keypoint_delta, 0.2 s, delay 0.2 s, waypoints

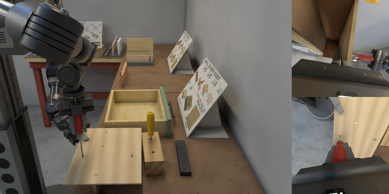R -231 460 721, 0 100 -1, 94 0 34, 27. L -244 581 827, 67 0 -75, 0 -100 0, 5. Base. Camera 1469, 0 42 91, 100 0 0

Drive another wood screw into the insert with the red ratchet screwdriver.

R500510501539500498461500506 L500501499502504502502494502 B500500500
